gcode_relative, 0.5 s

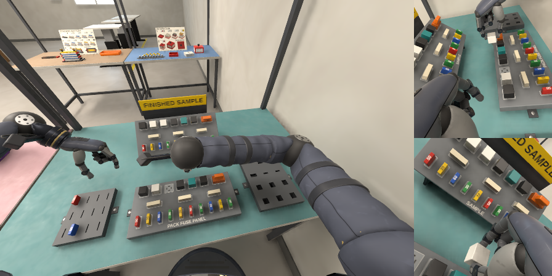R 422 75 120, 0 0 -100, 99 16 0, 13, tips 15 27 124, 15 65 125, 7 45 63, -10 43 56, -22 42 51. L 387 354 140, -37 -20 -91, -49 87 0, 42, tips 15 -8 124, 15 -86 125, 6 -44 74, -10 -40 66, -22 -39 59. Base. Head 0 45. Camera 131 0 551, 71 0 -71, 0 -100 0

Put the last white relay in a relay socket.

T1 G91 G1 X-38.6 Y65.6 Z-25.0 A0.1 B-0.2 C0.6 S0.0
